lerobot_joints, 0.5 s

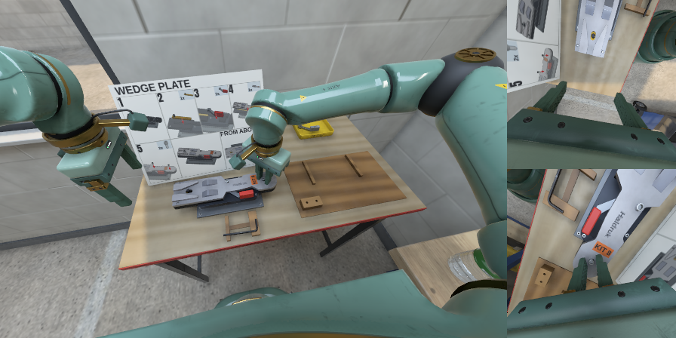R joints 104 28 -104 112 -117 93 101, 422 -91 81, 0 0 -100, 72 70 0, 18. L joints 109 55 -93 124 135 -111 16, 401 219 171, 0 0 -100, -100 -1 0, 88. Torso joints 311. Base. Head -10 52. Camera 151 -13 480, 61 -11 -79, -17 -98 0
{"right_j1.pos": 104.0, "right_j2.pos": 28.5, "right_j3.pos": -104.4, "right_j4.pos": 112.0, "right_j5.pos": -117.0, "right_j6.pos": 92.5, "right_j7.pos": 101.1, "right_grip.pos": 16, "left_j1.pos": 108.9, "left_j2.pos": 54.5, "left_j3.pos": -92.7, "left_j4.pos": 124.1, "left_j5.pos": 134.7, "left_j6.pos": -111.4, "left_j7.pos": 16.5, "left_grip.pos": 80, "t1.pos": 311.0, "forward.pos": 0.0, "left.pos": 0.0, "turn_left.pos": 0.0, "pan.pos": -9.9, "tilt.pos": 52.0}

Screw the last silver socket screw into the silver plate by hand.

{"right_j1.pos": 110.4, "right_j2.pos": 26.8, "right_j3.pos": -111.4, "right_j4.pos": 112.2, "right_j5.pos": -110.1, "right_j6.pos": 84.8, "right_j7.pos": 35.7, "right_grip.pos": 16, "left_j1.pos": 109.2, "left_j2.pos": 54.5, "left_j3.pos": -92.6, "left_j4.pos": 124.1, "left_j5.pos": 135.1, "left_j6.pos": -111.6, "left_j7.pos": 16.6, "left_grip.pos": 80, "t1.pos": 309.2, "forward.pos": 0.2, "left.pos": 0.0, "turn_left.pos": 0.0, "pan.pos": -9.9, "tilt.pos": 51.8}
